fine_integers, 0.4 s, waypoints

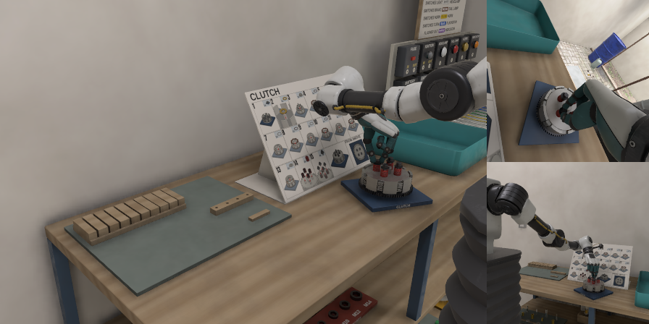R 521 -380 99, 0 0 -100, -74 -67 0, 1, tips 14 35 124, 17 56 126, 6 45 63, -10 42 56, -22 42 51. Base. Camera -14 593 512, 68 -63 -37, -68 -73 -1
52092,-38046,9868,28672,-12757,43,79,1420,3482,12422,1684,5639,12594,644,4481,6287,-1040,4238,5589,-2208,4208,5064,0,0,0

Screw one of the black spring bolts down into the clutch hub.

52042,-38012,9892,28700,-12787,-26,0,1853,4553,12104,1825,4498,12173,643,4485,6281,-1015,4222,5616,-2169,4210,5047,7,8,-1
